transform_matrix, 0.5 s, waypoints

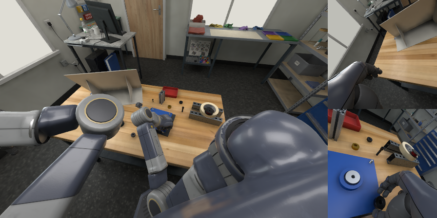R 400 -207 867, 0 0 -100, 9 -100 0, 32, tips 15 23 124, 24 71 126, 7 71 126, -10 40 66, -22 39 60. L 468 276 1119, 0 0 -100, -100 -1 0, 96, tips 15 12 123, 21 -106 124, 4 -106 125, -13 -107 122, -28 -104 102. Base. Head -30 50. Camera 101 -37 1438, 56 -32 -76, -50 -87 0
right matrix: 0.996 0.087 -0.002 0.400 0.087 -0.996 -0.002 -0.207 -0.002 0.002 -1.000 0.867; gripper: 0.032; thumb: 0.015 0.023 0.124; index: 0.024 0.071 0.126; middle: 0.007 0.071 0.126; ring: -0.010 0.040 0.066; little: -0.022 0.039 0.060
left matrix: 0.010 -1.000 -0.003 0.468 -1.000 -0.010 0.000 0.276 0.000 0.003 -1.000 1.119; gripper: 0.096; thumb: 0.015 0.012 0.123; index: 0.021 -0.106 0.124; middle: 0.004 -0.106 0.125; ring: -0.013 -0.107 0.122; little: -0.028 -0.104 0.102
base: 0.000 0.000 0.000
head: -0.518 0.866

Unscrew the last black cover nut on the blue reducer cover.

right matrix: 0.997 0.082 -0.003 0.399 0.082 -0.997 -0.006 -0.207 -0.003 0.005 -1.000 0.867; gripper: 0.022; thumb: 0.015 0.028 0.124; index: 0.024 0.065 0.126; middle: 0.007 0.065 0.126; little: -0.021 0.039 0.060
left matrix: 0.010 -1.000 -0.003 0.467 -1.000 -0.010 0.001 0.275 -0.001 0.003 -1.000 1.120
